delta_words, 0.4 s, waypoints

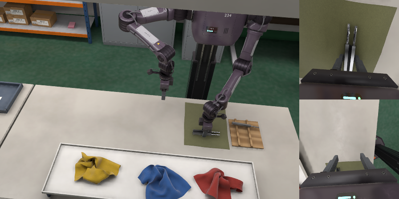R 116 1127 1139, 0 100 0, 9 0 100, 70. L 363 1316 1009, -1 100 0, -6 0 -100, 37. Base. Camera 2130, 2 72 69, 100 -3 0

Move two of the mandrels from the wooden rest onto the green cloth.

R right 0 L right 0 open 6 B500500500
